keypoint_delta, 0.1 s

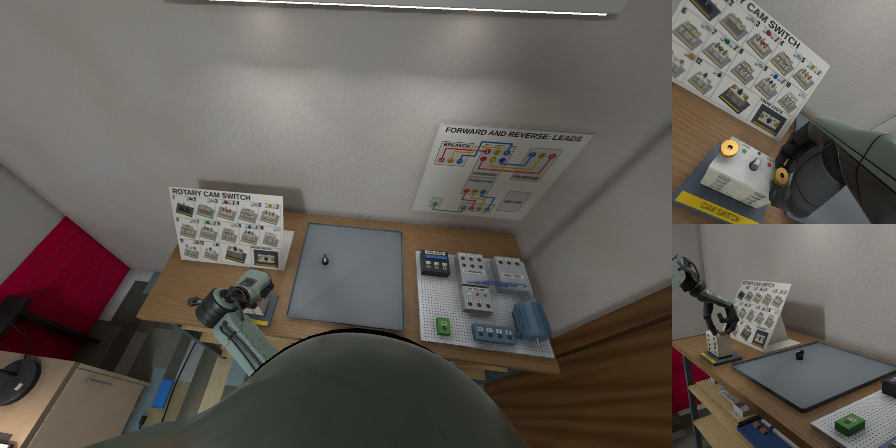R -253 842 355, 1 100 0, 28 0 96, 30, tips 19 31 149, 31 80 150, 8 80 150, -13 49 80. Base. Camera 952, 0 79 61, 100 0 0

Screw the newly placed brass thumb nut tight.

R501500499506501503492501497t500500500i500499500m500500500r500500499
